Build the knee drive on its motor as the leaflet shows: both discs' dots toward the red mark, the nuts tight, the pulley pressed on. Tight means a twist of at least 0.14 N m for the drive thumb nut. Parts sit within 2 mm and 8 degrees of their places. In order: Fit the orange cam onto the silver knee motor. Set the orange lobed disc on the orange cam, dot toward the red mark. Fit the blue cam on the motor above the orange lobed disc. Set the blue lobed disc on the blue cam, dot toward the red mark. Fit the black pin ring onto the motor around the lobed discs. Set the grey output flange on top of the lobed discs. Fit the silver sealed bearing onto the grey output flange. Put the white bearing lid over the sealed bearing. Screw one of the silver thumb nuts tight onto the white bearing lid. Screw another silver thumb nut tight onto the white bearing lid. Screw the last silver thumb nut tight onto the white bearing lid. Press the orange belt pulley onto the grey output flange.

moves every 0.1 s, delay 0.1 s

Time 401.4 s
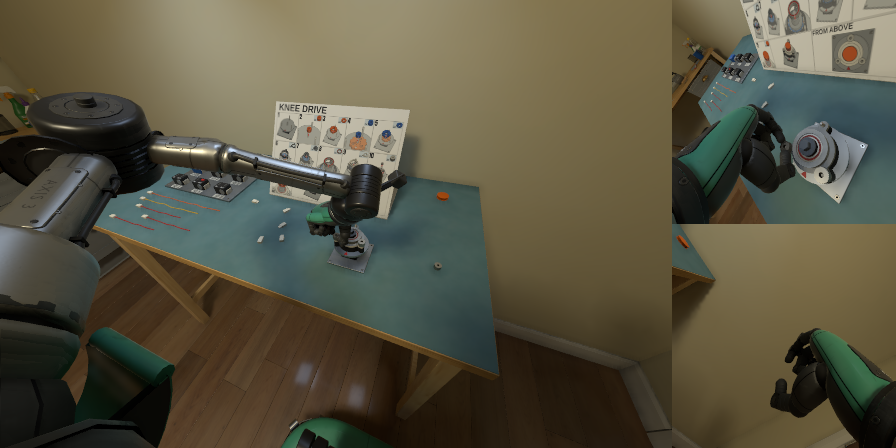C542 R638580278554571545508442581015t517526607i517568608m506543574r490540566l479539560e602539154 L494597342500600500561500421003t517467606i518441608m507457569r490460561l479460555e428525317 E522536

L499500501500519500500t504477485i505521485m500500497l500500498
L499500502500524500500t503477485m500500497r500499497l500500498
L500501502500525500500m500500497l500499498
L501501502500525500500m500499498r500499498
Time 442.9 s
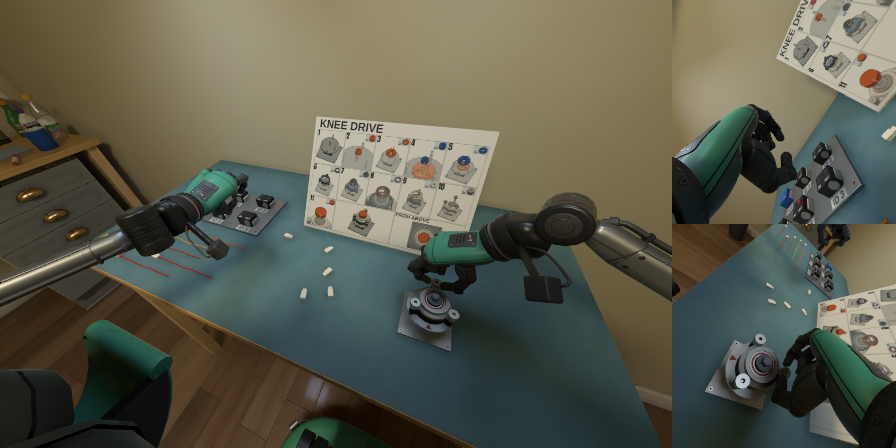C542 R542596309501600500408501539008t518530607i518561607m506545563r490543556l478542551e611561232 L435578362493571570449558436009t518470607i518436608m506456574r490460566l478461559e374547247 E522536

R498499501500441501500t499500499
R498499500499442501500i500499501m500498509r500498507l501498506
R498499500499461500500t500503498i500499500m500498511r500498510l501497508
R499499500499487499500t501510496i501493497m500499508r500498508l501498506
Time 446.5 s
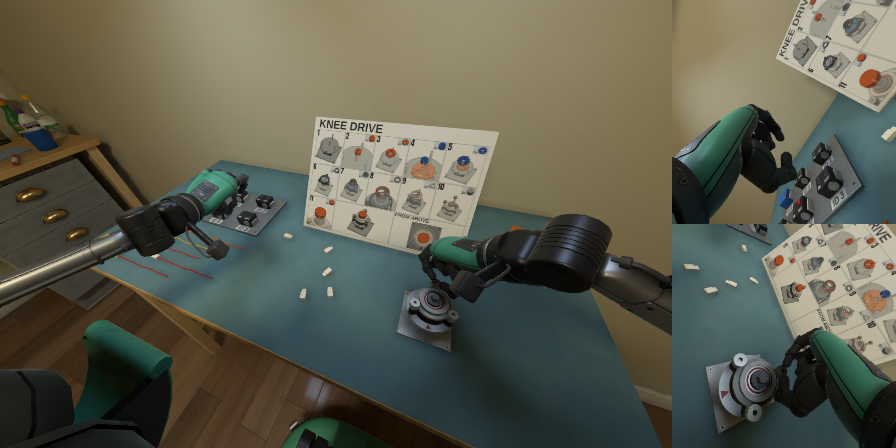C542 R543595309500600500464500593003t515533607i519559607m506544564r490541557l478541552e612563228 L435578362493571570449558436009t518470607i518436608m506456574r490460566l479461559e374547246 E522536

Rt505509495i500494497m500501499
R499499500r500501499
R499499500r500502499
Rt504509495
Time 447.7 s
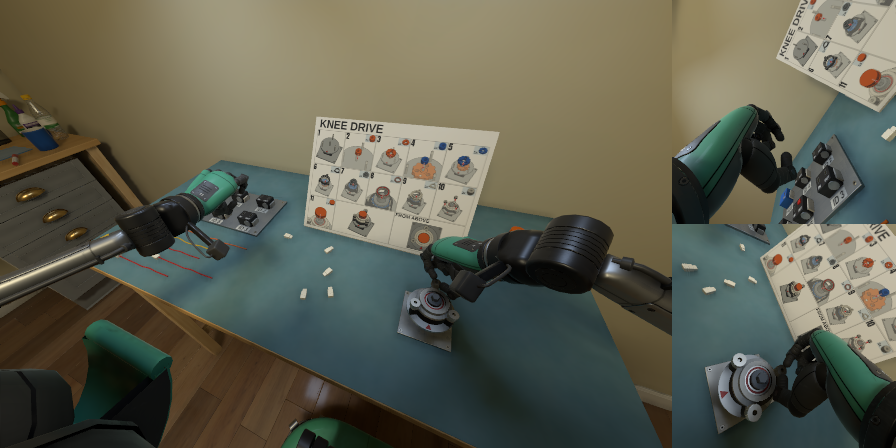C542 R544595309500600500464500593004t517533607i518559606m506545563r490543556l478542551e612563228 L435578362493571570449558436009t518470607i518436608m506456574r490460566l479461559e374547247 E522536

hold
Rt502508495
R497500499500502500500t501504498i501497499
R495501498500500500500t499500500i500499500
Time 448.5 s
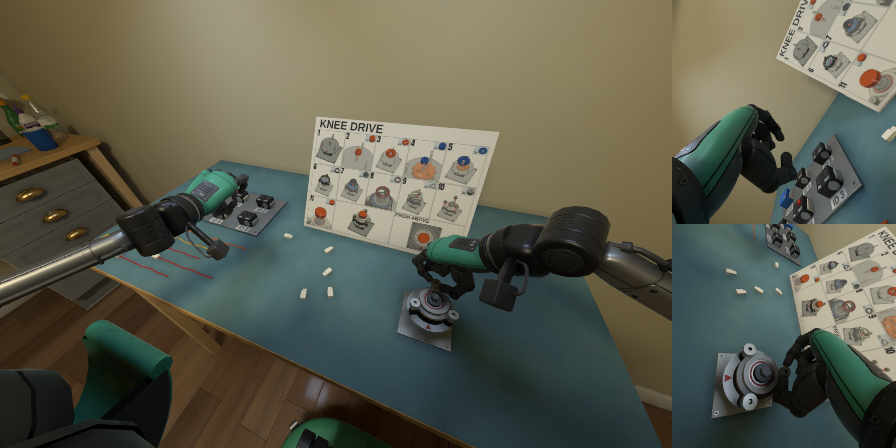C542 R542596309501600499432501573006t517532607i518561607m506545563r490543556l478542551e612562229 L435578362493571570449558436009t518470607i518436608m506456574r490460566l479461559e374547247 E522536

R498499502500443501500m500499503r500498502l500499501
R498499502500441501500
R498499501500440501500r500499502l500499501
R498498500499442501500i499500501m500499509r500498509l501498508
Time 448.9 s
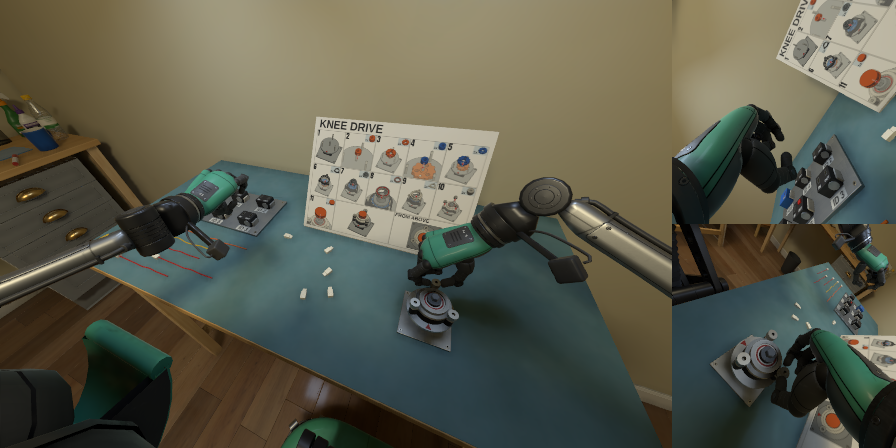C542 R541596309501600500400501498008t518530607i518561607m506544565r490542557l478541552e607562240 L435578362493571570449558436009t518470607i518436608m506456574r490460566l479461559e374547247 E522536

R498498500499462501500t500503498i500499500
R498499500499487500500t500510496i501493497m500500505r500499505l501499505
R501500499500517499500t502518491i503485492m500501498r500501498l500501498
R501500499500542499500t502525486i504481488m500500497r500500497l500500497e523503470
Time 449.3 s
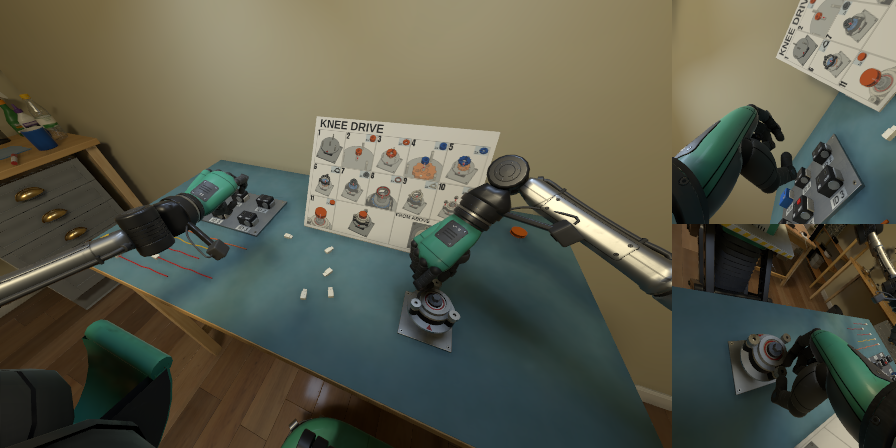C543 R541595309500600500410500456006t518531606i518560607m506543573r490540565l479539559e599561251 L435578361493571570449558436009t518470607i518436608m506456574r490460566l479461559e375547246 E522536

R501500498500555499500t503521488i503485491m500500497r500500497l501500497
R501501498500558499500t504521488m500500497r500500497l501501498
R501501497500557500500t504519489i503486492m500500497l501501498
R500501496500556500500t504518490i502487493m500500497r500500497l500500498
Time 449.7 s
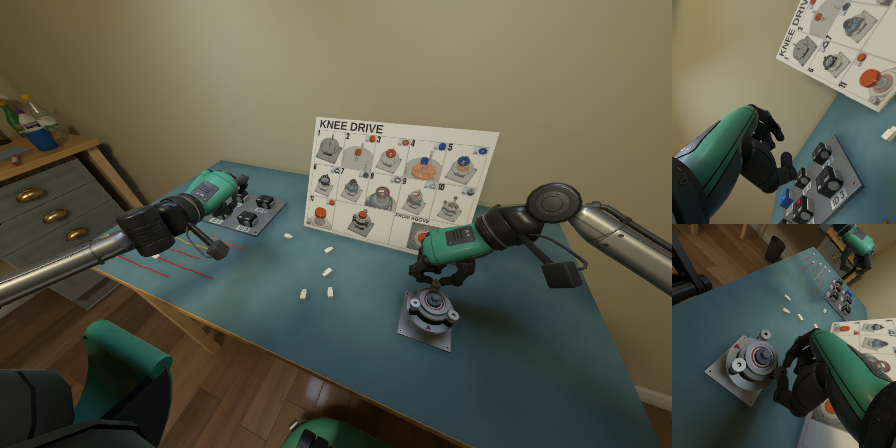C542 R542595310501600500406501533004t516532607i519558606m507544568r490540561l479540555e608562237 L435578362493571570449558436009t518470607i518436608m506456574r490460566l479461559e374547246 E522536

R499502496500555500500t504515491i502489494m500500497r500500497l500500498
R499502496500555500500t504514492i502490495m500500497
R498501496501542501500t502507497i500495498m500500499r500501500
R497501497501522500500t500499500i500499500m500500502r500500502l500500501
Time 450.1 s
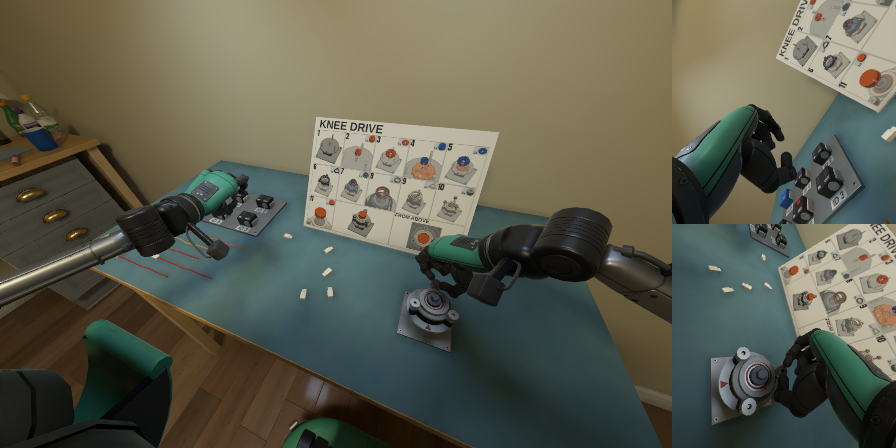C542 R543595309500600499456501590004t516533607i519559606m507544565r490540558l479540553e612562228 L435578362493571570449558436009t518470607i518436608m506456574r490460566l479461559e374547247 E522536

R496501498500494500500i499500500
R496502498499466500500t501497500i499501500
R498501500500449500500
R499500501500444501500i500501500
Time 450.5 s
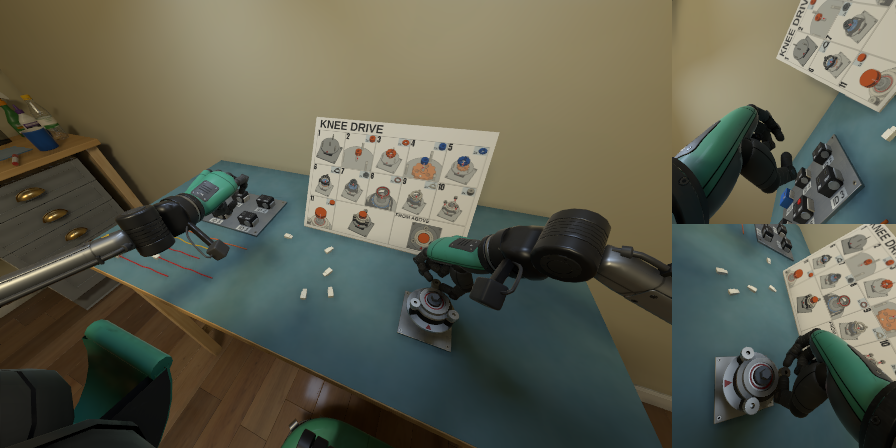C542 R542595309501600499446501584005t515532606i518560607m507544567r491540560l479540554e613562228 L435578362493571570449558436009t518470607i518436608m506456574r490460566l479461559e374547247 E522536

R499499502500443502500
R498499502500442502500
R498498501500441501500
R497498500500441501500
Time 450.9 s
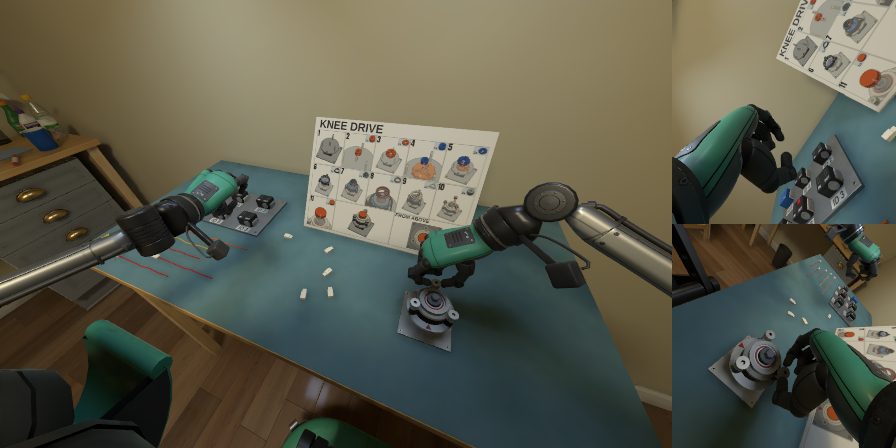C542 R542596309500600500400500507008t516529607i518561607m507544567r491540560l479540554e608562238 L435578362493571570449558436009t518470607i518436608m506456574r490460566l479461559e374547247 E522536

R497498500500452501500t501502499m500500507r499500506l500499506
R498499500499476500500t502510495i501493497m500500505r499500504l500499504e487493519
R500500499499505499500t503518491i503485492m500500502r500501501l500500501
R501500499500533499500t503525485i504480487m500500497r500500497
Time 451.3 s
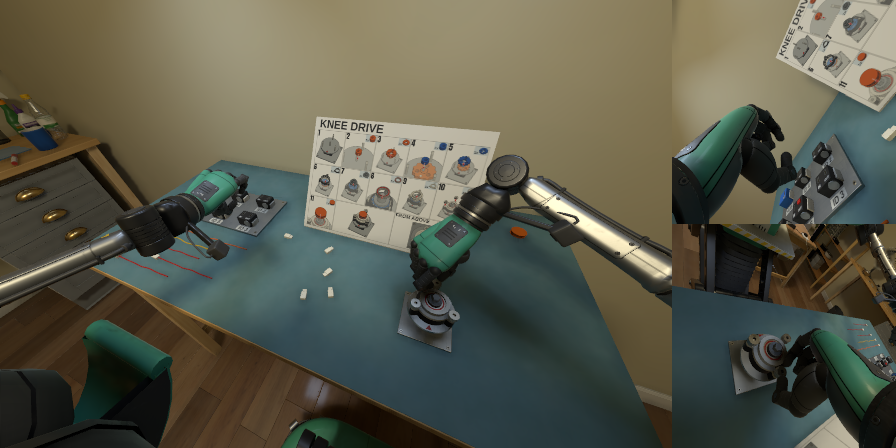C542 R541595309500600500410500456005t517531606i519558606m507544572r490540564l479539558e599560251 L435579361493571570449558436009t518470607i518436608m506456574r490460566l478461559e374547246 E522536

R501500498500551499500t504522487i504484490r500500497l501501498
R501500498500557499500t504520489i503486492m500500497r500500497l501501498
R501501497500557500500t505519490i503486493m500500497r500500497l501501498
R500501497500557500500t504517490i503487493m500500497l500500498
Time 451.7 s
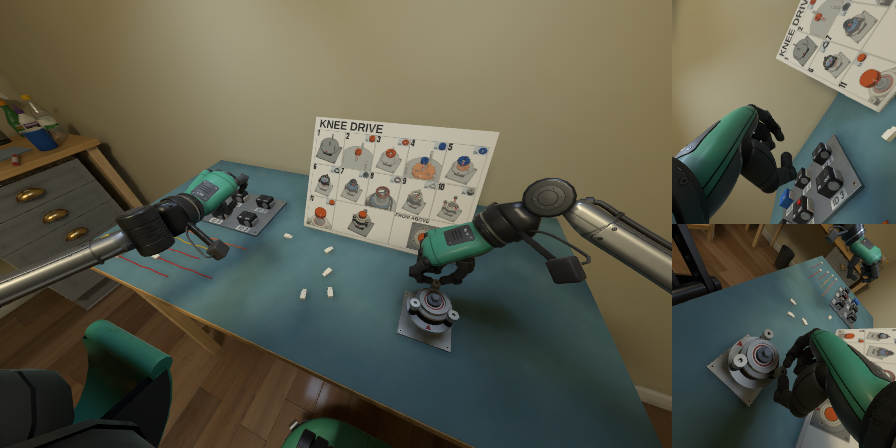C542 R542595310501600500403501525004t516532607i518558606m507544568r490541561l479541555e608561239 L435578362493571570449558436009t518470607i518436608m506456574r490460566l478461559e374547246 E522536

R500502496500556500500t504514492i502489495m500500497r500501497l500500498
R499502496501555500500t504512493i502491496m500500497l500500498
R498501496501549500500t504511494i502492496r500501498l500501498e501502495
R497501497501529501500t503510495i501493497m500501498r500501498
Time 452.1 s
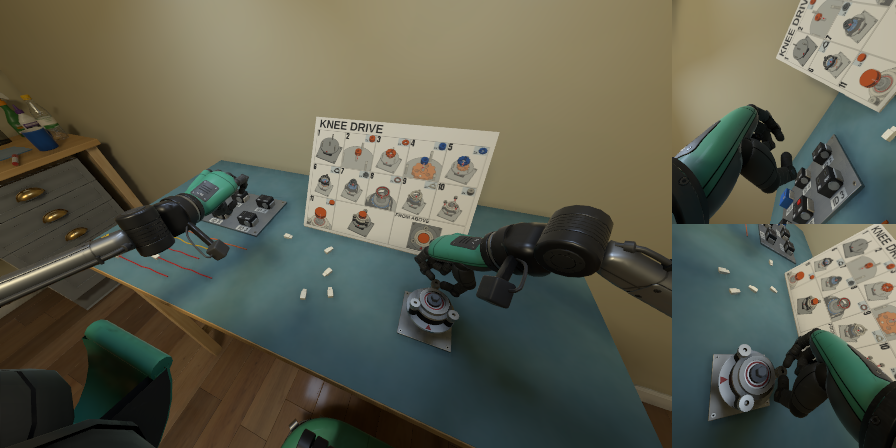C542 R543595309501600500450500587004t516533607i519559607m507544564r490541558l479541552e613561228 L435578362493571570449558436009t518470607i518436608m506456574r490460566l478461559e374547246 E522536

Rl500501499
R497501498500502500500t504509495r500501499
R497501498i501493497r499501499
hold
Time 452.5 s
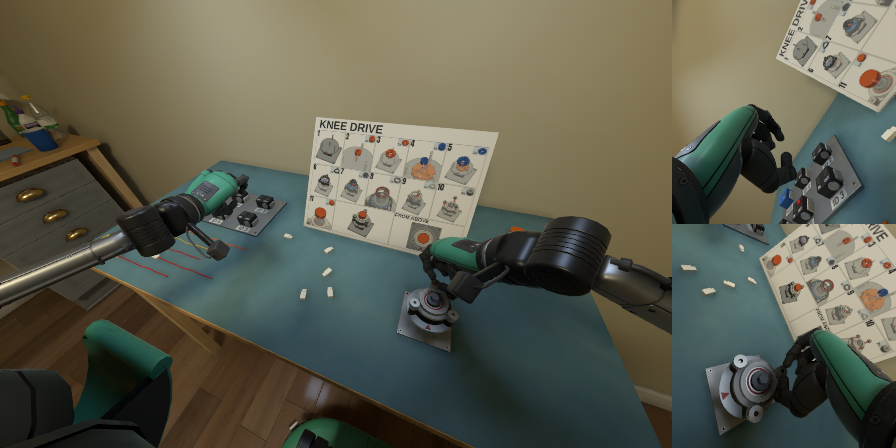C542 R543595309500600500465500594004t516533607i518559607m507545563r490542556l478542551e613561228 L435579362493571570449558436009t518470607i518436608m506456574r490460566l478461559e374547247 E522536

R499499500
hold
hold
hold
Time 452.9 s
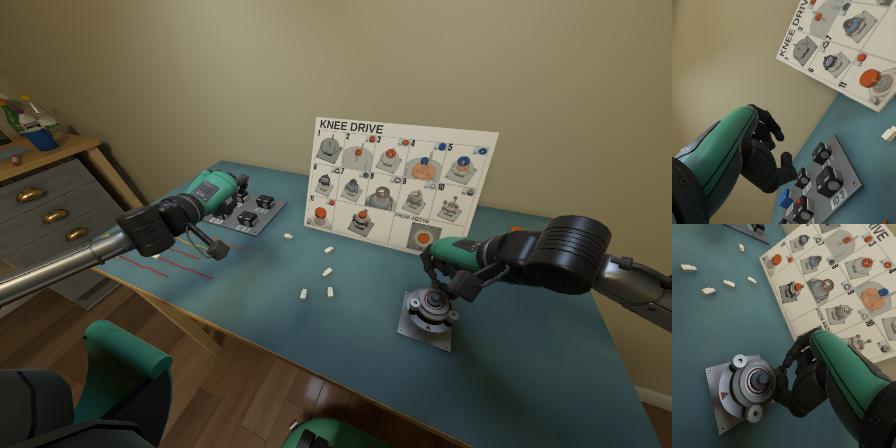C542 R543595309500600500465500594004t517533607i518559607m507545563r490543556l478542551e613561228 L435578362493571570449558436009t518470607i518436608m506456574r490460566l478461559e374547247 E522536

R500500500
hold
hold
hold
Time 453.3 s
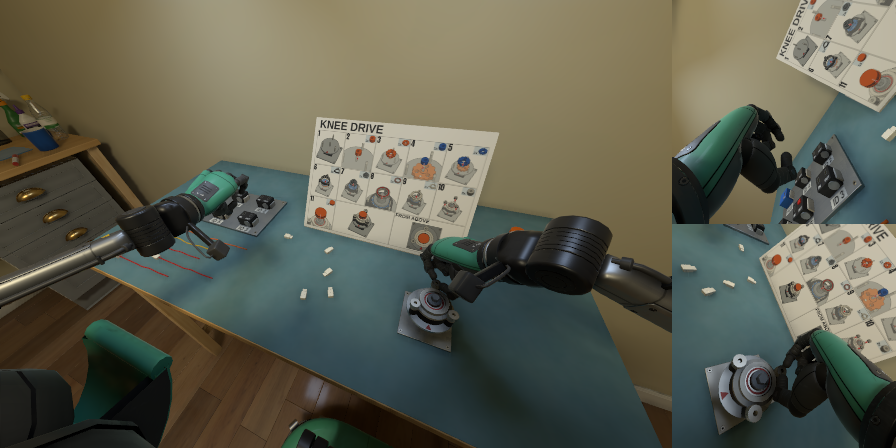C542 R544595309500600500465500594004t517533607i518559607m507545563r490543556l478542551e613561228 L435579362493571570449558436009t518470607i518436608m506456574r490460566l478461559e374547247 E522536

R497500499500501500500t502508496i501494497
R496501498500499500500t501503498i501497499
R495502498499480500500t500499500i500501500
R494502498499459500500e503490502
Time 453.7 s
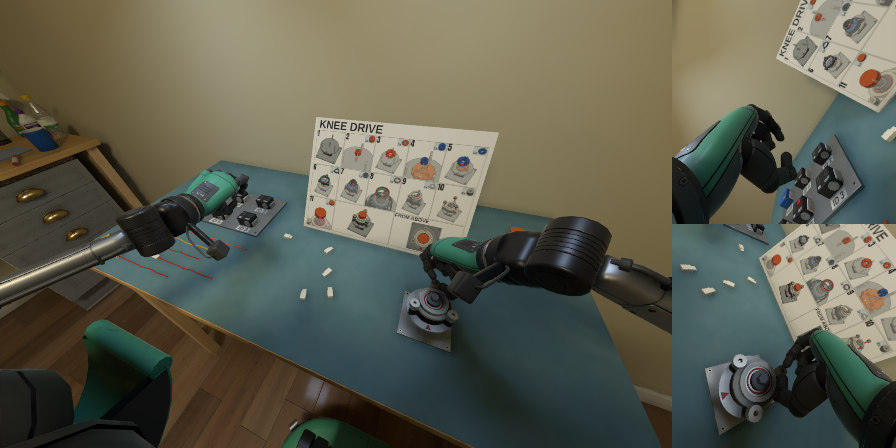C542 R543595309500600500462500593004t517533607i518559607m507545563r490543556l478542551e613561228 L435578362493571570449558436009t518470607i518436608m506456574r490460566l478461559e374547247 E522536

R495501499499448500500t501497501i500501500
R498499501500446501500t501498500i500501499
R498499501500445502500i500501500
R499499502500443502500t500499500
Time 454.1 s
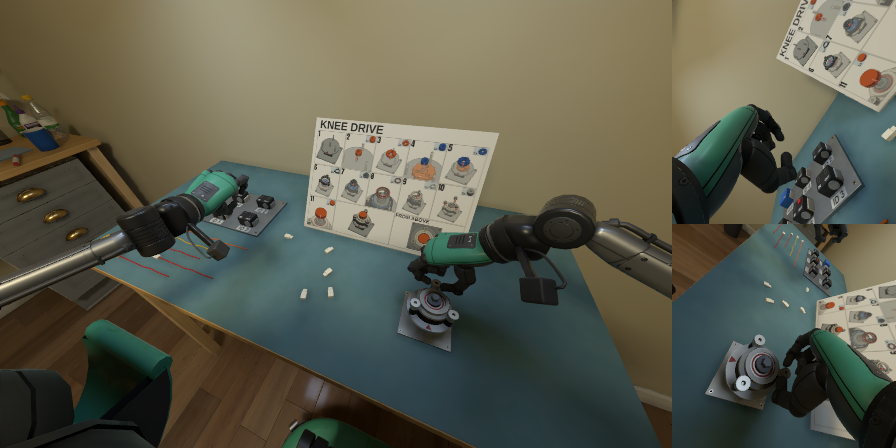C542 R542596309501600499414501552007t517530607i518560607m507545563r490543556l478542551e612559232 L435579362493571570449558436009t518470607i518436608m506456574r490460566l478461559e374547247 E522536

R498499501500441501500
R498499501500441501500t499501499i499501501m500499503r500499502l500499502e472492544
R498499500499457500500t500502499i500500501m499499511r501498510l501497508
R499499500t500509496i501494498m500499509r501498509l501497507
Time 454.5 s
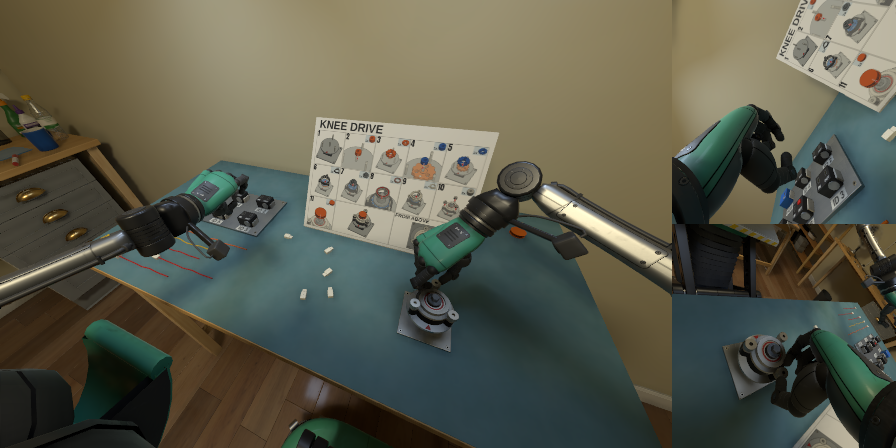C542 R541596309500600501407500462008t518529607i518562607m507544565r490542557l478541552e603558248 L435579362493571570449558436009t518470607i518436608m506456574r490460566l478461559e374547247 E522536

R500500499500511499500t502516492i503486492m500500504r500500504l501499503
R502500498500538499500t503524487i505480487m500500497r500500497l501501498e522502472
R502500498500553499500t503522488i503485490m500500497r500500497
R501501497500558500500t503519490i503486492m500500497r500500497l501501498
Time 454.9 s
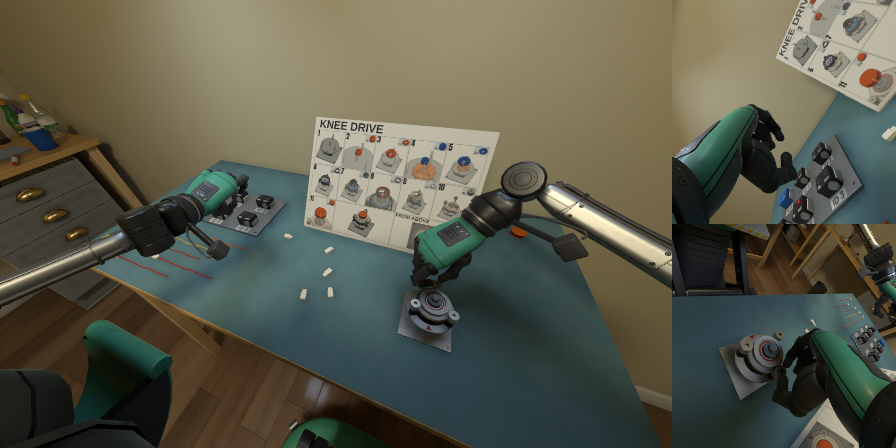C542 R541595310501600500401501488004t517532606i519558606m506543570r490541562l479540556e604558247 L435579362493571570449558436009t518470607i518436608m506456574r490460566l478461559e374547246 E522536

R501501496500558500500t503518490i503487492m500500497r500500497l500500498
R500501496500556500500t503516491i502488493m500500497l500500498
R499502495501555500500t503513493i502490495m500500497r500501497l500500498e508508475
R498502495501557500500t504512493i502491495m500500497l500501498e499520485
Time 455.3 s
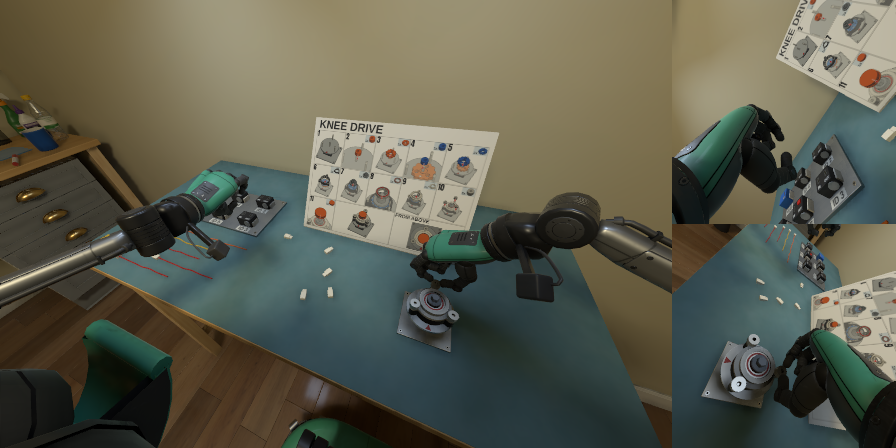C542 R543595310501600499423501564003t516533607i518559607m506543566r490541559l479540554e613557232 L435579362493571570449558436009t518470607i518436608m506456574r490460566l478461559e374547246 E522536

R498501496501547501500t502506497i501495498m500500499r500500499l500500499e495519495
R497501497501526501500t501500500i500499500m500500502r500499501l500500501
R496501497500497500500t501498500i499500500m500500502
R495502498499468500500t501497500i500501500
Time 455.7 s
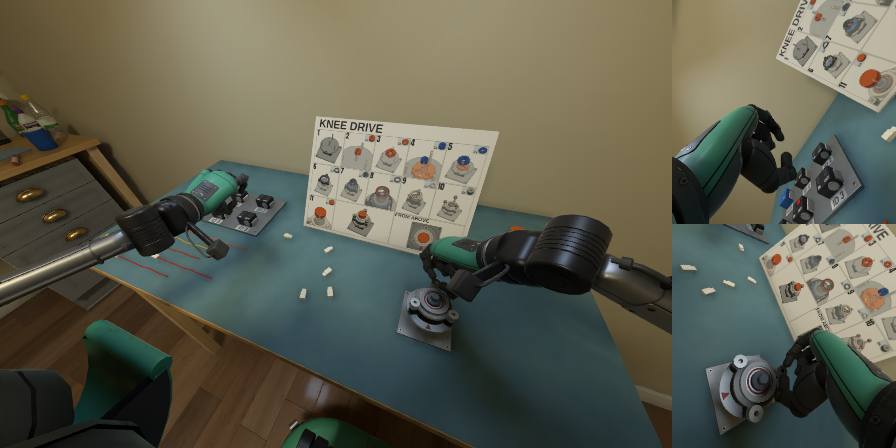C542 R543595309500600500465500594003t515533607i518560607m506543566r491540558l479540553e612562228 L435578362493571570449558436009t518470607i518436608m506456574r490460566l478461559e374547246 E522536

R497501500500450500500t501497501i500501500
R499500501501445501500t500498501
R500499502500444501500i500501500
R499499502500442501500
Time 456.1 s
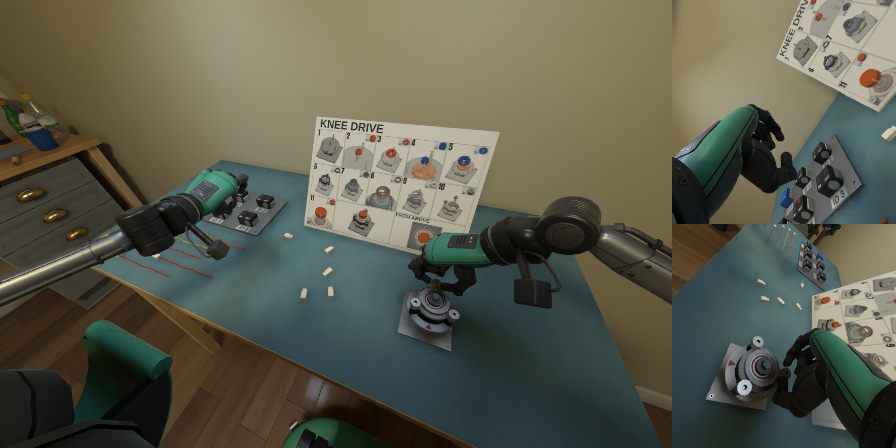C542 R542596309501600500418501558007t516530607i518561607m507543566r491540559l479540554e612561231 L435578362493571570449558436009t518470607i518436608m506456574r490460566l479461559e374547247 E522536

R498498502500441502500
R497499501500441501500
R497499500499450501500t502501499i500500501m500500508r500500507l500499506
R498498500499473500500t502506497i501496499m500500507l500499505
